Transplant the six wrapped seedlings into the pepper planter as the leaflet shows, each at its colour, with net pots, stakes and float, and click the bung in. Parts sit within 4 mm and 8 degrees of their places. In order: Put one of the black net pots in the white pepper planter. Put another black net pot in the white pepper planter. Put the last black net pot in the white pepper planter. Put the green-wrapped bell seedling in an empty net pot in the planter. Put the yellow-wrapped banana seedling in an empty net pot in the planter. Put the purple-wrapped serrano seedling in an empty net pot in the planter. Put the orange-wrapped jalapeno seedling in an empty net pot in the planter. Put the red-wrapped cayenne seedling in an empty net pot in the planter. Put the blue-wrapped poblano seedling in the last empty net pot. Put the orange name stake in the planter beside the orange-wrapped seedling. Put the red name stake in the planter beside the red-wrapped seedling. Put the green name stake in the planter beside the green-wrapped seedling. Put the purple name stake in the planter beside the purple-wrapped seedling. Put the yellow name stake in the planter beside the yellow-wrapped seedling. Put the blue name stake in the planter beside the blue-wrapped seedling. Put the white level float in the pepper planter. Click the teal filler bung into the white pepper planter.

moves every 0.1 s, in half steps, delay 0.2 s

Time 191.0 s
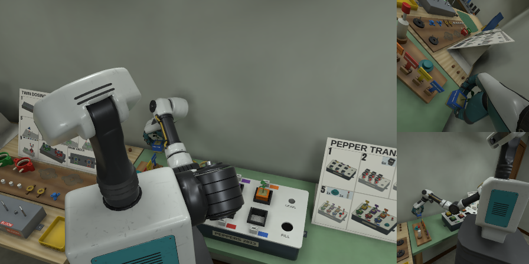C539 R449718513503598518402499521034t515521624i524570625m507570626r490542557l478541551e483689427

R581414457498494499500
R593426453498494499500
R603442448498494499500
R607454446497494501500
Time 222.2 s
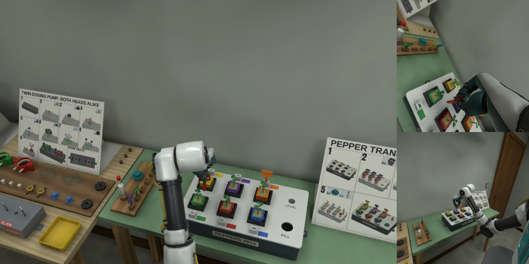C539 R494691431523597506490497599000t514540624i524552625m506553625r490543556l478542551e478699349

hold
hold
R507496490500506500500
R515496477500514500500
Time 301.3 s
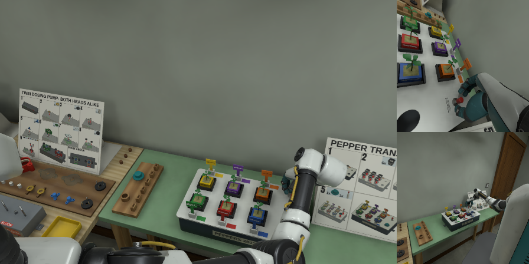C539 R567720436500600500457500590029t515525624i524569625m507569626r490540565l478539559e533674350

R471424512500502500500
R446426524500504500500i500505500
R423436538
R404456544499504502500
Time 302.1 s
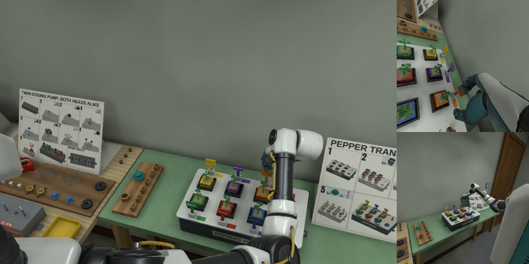C539 R546701446500600499460501592042t515518624i524575625m507576626r490540566l478539559e527678357

R395492551500504500500
R392496551500504500500
R392500551500506500500
R392504551
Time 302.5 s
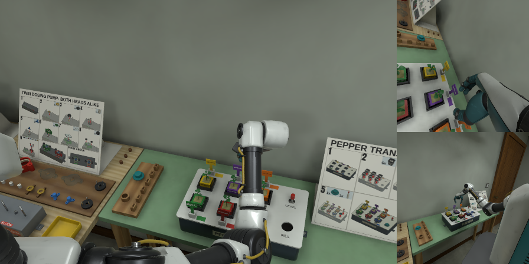C539 R526700456500600500462500593042t515518624i524575626m507576626r490540566l478539559e512685368

R395508551501504498500
R396516549501504498500
R398524550
R409536543500504500500
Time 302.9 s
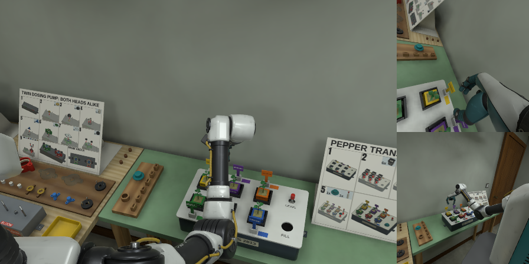C539 R506702467500600500465500594042t515518624i524575625m507576626r490540566l478539559e493688378

R426546535
R451550520500504500500
R473542511
R489528502
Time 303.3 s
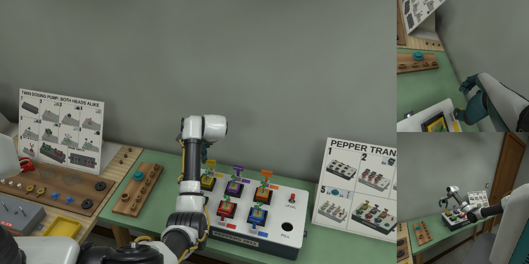C539 R490710475500600499468501595042t515518624i524575625m507576626r490540566l478539559e480689382

hold
R497502498
hold
R497496498
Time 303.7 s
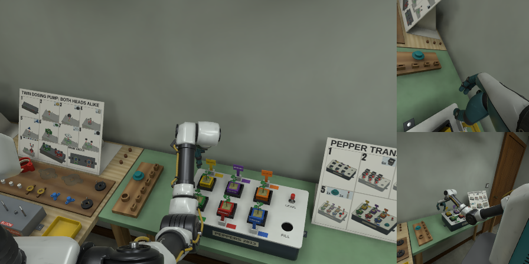C539 R488715476500600499468500595042t515518624i524575625m507576626r490540566l478539559e478690381

B500500501
B501500511
B502500529
B503500545
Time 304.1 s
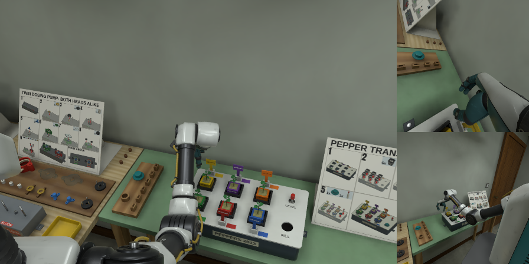C539 R486715477500600500468500595042t515518624i524575625m507576626r490540566l478539559e478690382

B504500552
B504500548
B502500533
hold
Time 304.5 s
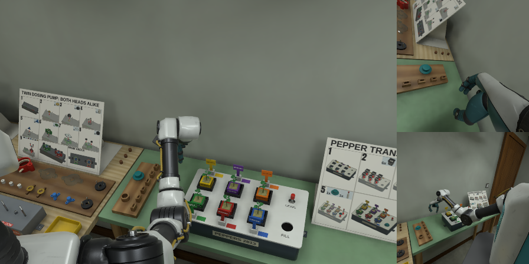C539 R465715486500600499455500589042t515518624i524575625m507576626r490540566l478539559e469690390

hold
hold
hold
hold
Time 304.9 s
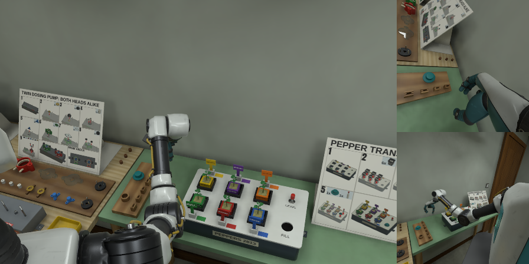C539 R461715486500600500453500588042t515518624i524575625m507576626r490540566l478539559e467690391

hold
hold
hold
hold
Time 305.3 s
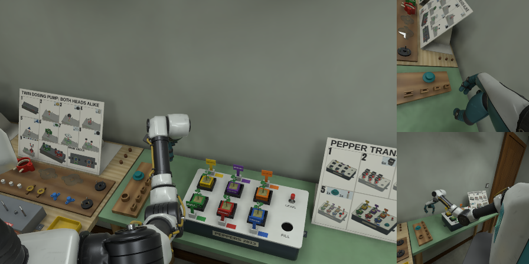C539 R461715487500600500453500588042t515518624i524575626m507576626r490540566l478539559e467690391

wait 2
R481502497
R463510495500502500500
R441518492
R431524493500504500500
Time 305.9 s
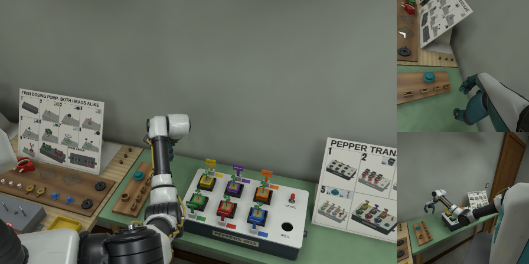C539 R460715487500600500453500588042t515518624i524575625m507576626r490540566l478539559e467690391

R418528494
R415530492501504498500
R419528492
R431522493
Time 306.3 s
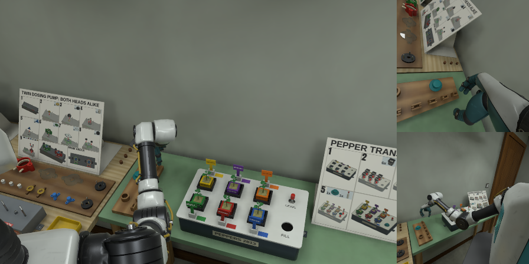C539 R446721486499600499455500589042t515518624i524575625m507576626r490540566l478539559e454692388

R447516494500502500500
R460512495
R474508495
R483502496
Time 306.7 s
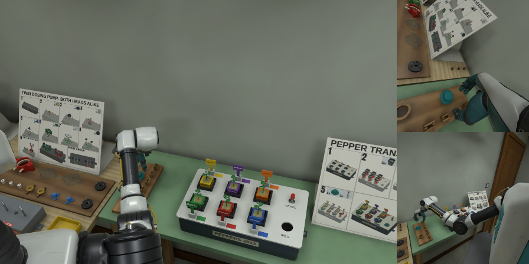C539 R433725485500600499457501590042t515518624i524575626m507576626r490540566l478539559e447692386

R492498497
hold
hold
R496512499
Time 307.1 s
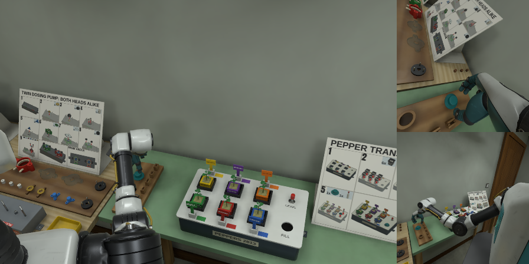C539 R431727485500600499457500590042t515518624i524575625m507576626r490540566l478539559e445692386

R492528502
R489540502
R491538503503502499500
R494532501
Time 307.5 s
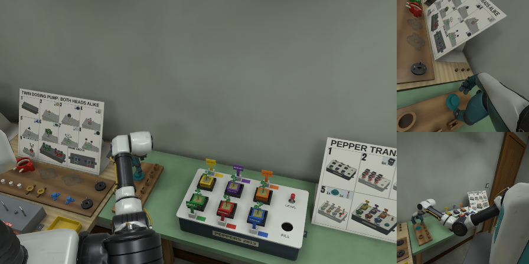C539 R430731485500600499457501590042t515518624i524575626m507576626r490540566l478539559e445692386

R497524498
R499514497
R499508497
hold
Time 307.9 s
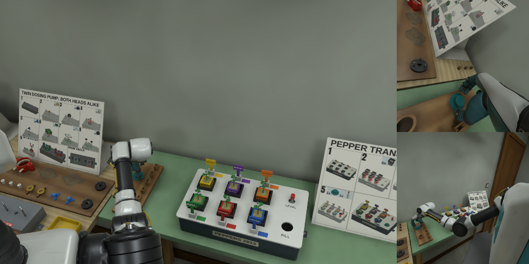C539 R429737486500600500458500591042t515518624i524575625m507576626r490540566l478539559e445693385

hold
hold
Rt500512500i500488500m500487499
hold
Rt500512500i500487500m500487500
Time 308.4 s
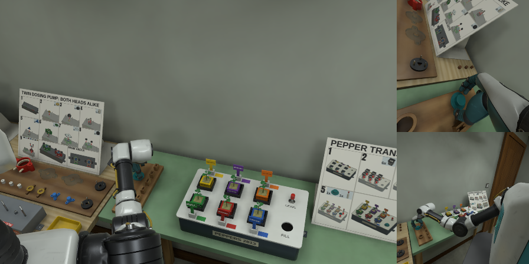C539 R429738486500600501458500591042t515518624i524575625m507576626r490540566l478539559e445693385

Rt500510500m500495500
Rt500503499i499498499m500499499
Rt501509497i499496498m499496497r500501498l501500499
Rt501515494i498493497m499492496r500500497l501500497
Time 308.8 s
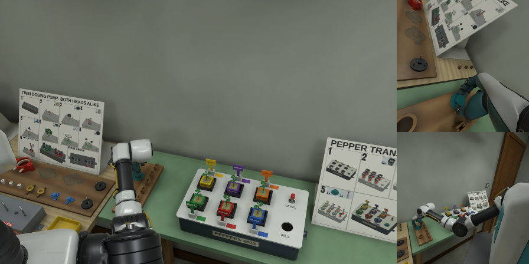C539 R429738486500600501458500591021t515528625i524563626m507564626r490540566l478539559e445693385

R498498499t502517494i499492497r500500497
Rt501517495i499491497m500491497r500500497l501500497
Rr500500497
Rl501501498
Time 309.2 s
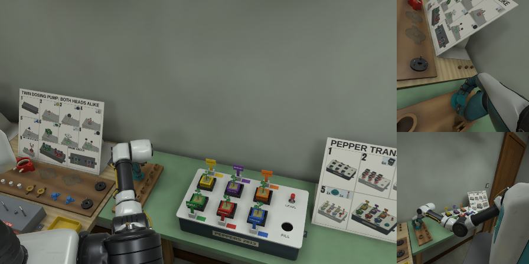C539 R429738486500600500458500591020t515529624i524563625m506564625r490540563l479539557e445693385

Rr500500497l500500498
hold
R498494496t501517495r500501497l500500498
R498482496
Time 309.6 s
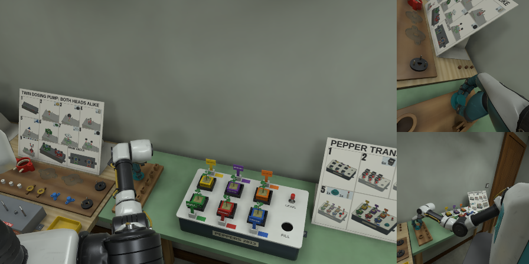C539 R429738486500600500458500591019t515529624i524563625m506564625r490540559l479539554e445693385

R499466497500498500500
R504440498r500501499l500501499
R512420493500496500500
R528404487500494500500
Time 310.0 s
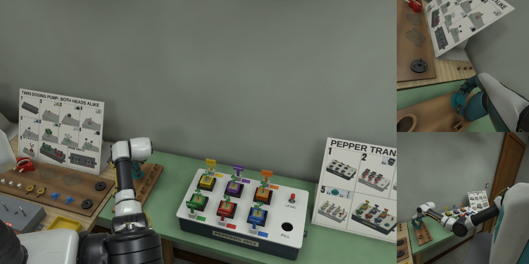C539 R429733485500600500457500590019t515529624i524563625m506564625r490541557l479540552e445693386

R545400482500492500500r499501499l500501499
R566404476500492500500
R581416472498492499500
R594430466497490501500
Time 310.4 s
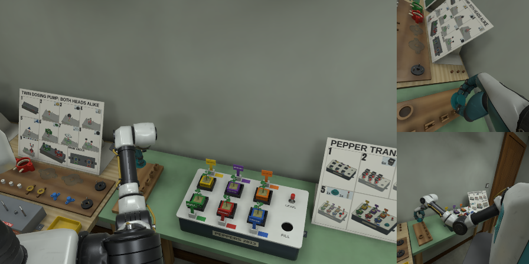C539 R437715483500600501453499588019t515529624i524563625m506564625r490542556l478541551e450692387

R601442463497490501500
R606454459500490500500
R610462460500490500500
R608470459500488500500
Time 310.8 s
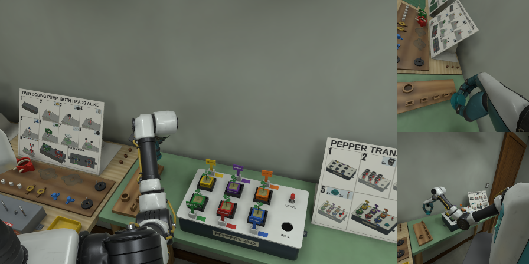C539 R456703476500600501448499585019t515529624i524563625m506564625r490542556l478542551e466694388

R610474460497488501500
R614482458497488501500
R613486459499490502500
R602490462500492500500
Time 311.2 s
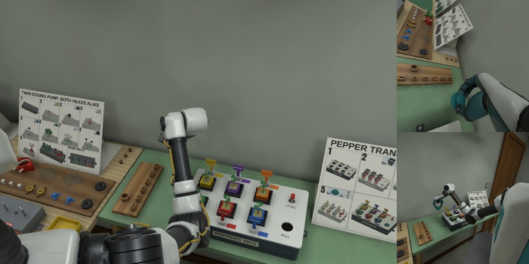C539 R478699469500600500441500581019t515529624i524563625m506564625r490542556l478542551e491693384

R584490467500492500500
R561494476500494500500
R543494483500496500500
R521498490
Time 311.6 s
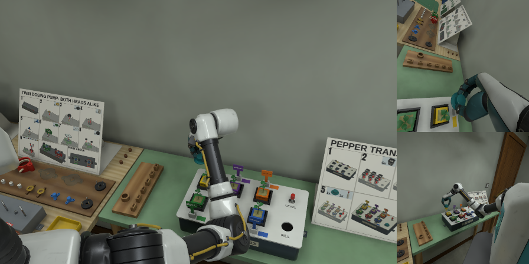C539 R494698463500600500437500578019t515529624i524562625m506564625r490542556l478542551e508688377

R508496496
hold
hold
hold
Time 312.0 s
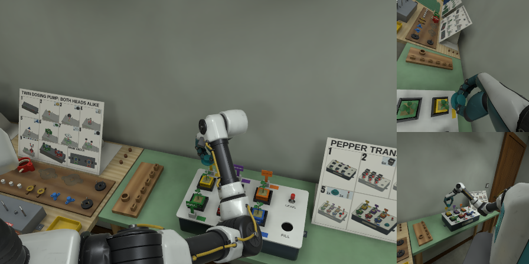C539 R498698462500600500436500577019t515529624i524562625m506564625r490542556l478542551e515685374

B499500496
B497501483
B494502466
B491503449
B489504438
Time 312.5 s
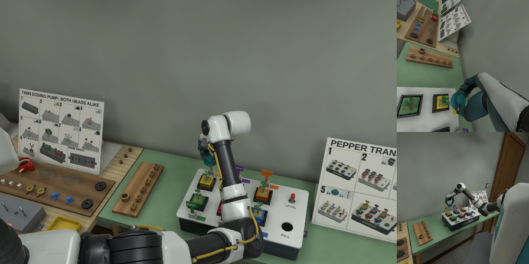C539 R505698457500600500440500580019t515529624i524562625m506564625r490542556l478542551e517685368

B488504432
B488504433
B489504440
B491503452
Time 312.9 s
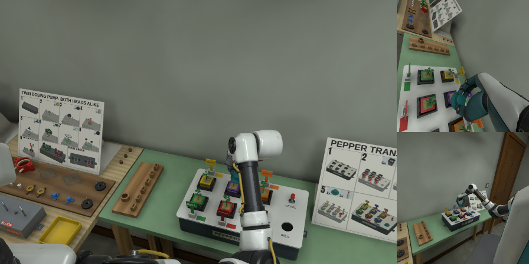C539 R527698434500600500456500590019t515529624i524562625m506564625r490542556l478542551e523685345

B494502467
hold
hold
hold
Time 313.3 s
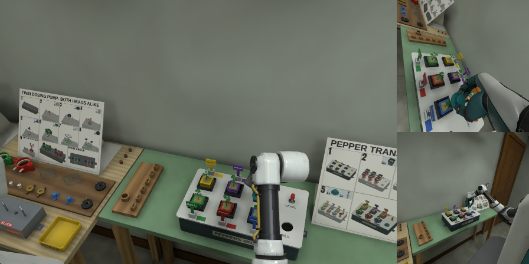C539 R537698420500600500465500594019t515529624i524562625m506564625r490542556l478542551e524685332

hold
hold
hold
R514496490500498500500
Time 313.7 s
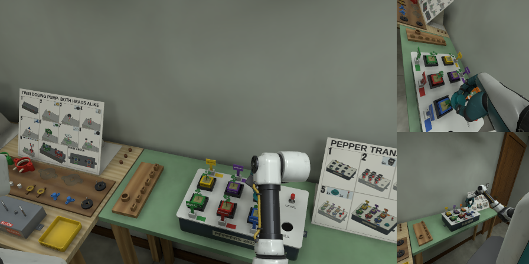C539 R537698421500600500465500594019t515529624i524562625m506564625r490542556l478542551e524685332

R534500481500496500500
R556506472500496500500
R565514466500494500500
R569530464500492500500
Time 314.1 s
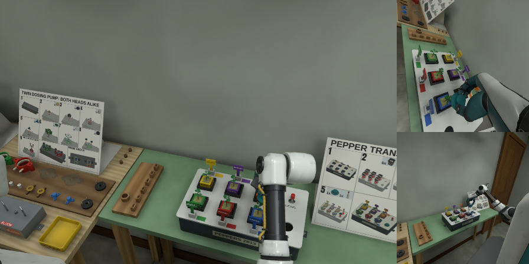C539 R541698419500600500463500593019t515529624i524562625m506564625r490542556l478542551e526684330

R566544465501492498500
R550556475501494498500
R531560482500496500500
R513552492
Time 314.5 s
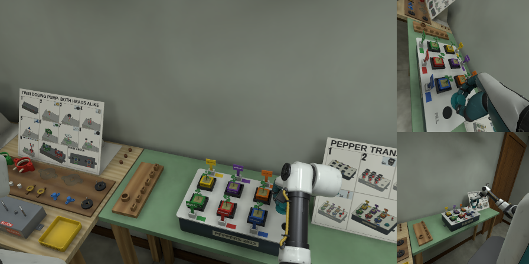C539 R556707412500600500459500591019t515529624i524562625m506564625r490542556l478542551e532678323

R505540496500498500500
R498524499i498492498m500490496r500501500
R498514499
hold
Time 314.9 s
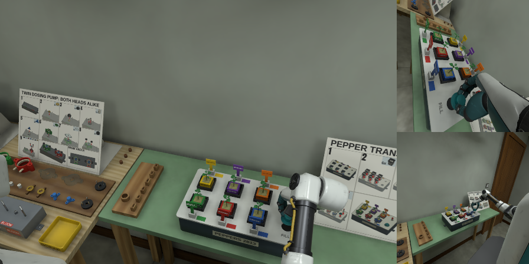C539 R558716411499600500457500590019t515529624i524562625m507564625r490542556l478542551e530681323

hold
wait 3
R497498498
R497502498
R495508497
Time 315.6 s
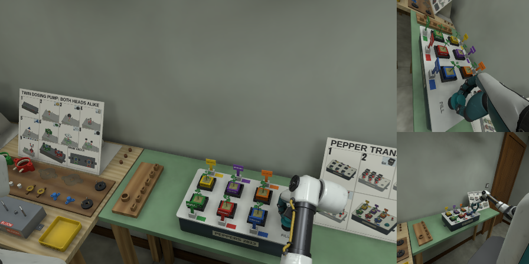C539 R558717411500600500457500590019t515529624i524562625m507564625r490543556l478542551e530681323

R495510497
R495510497
R497508498
R498510499
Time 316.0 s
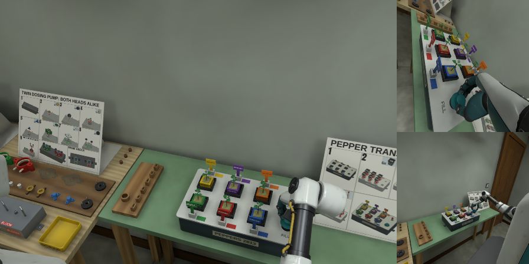C539 R558719411500600500457500590019t515529624i524562625m507564625r490543556l478542551e530682323

R498510499
R497510501
R496508499
R497508498
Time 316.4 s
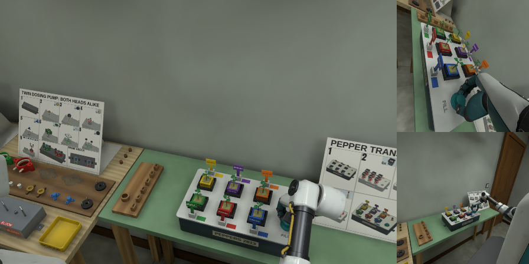C539 R558722411500600500457500590019t515529624i524562625m507564625r490543556l478542551e529683323

R497504498
hold
hold
R498500499
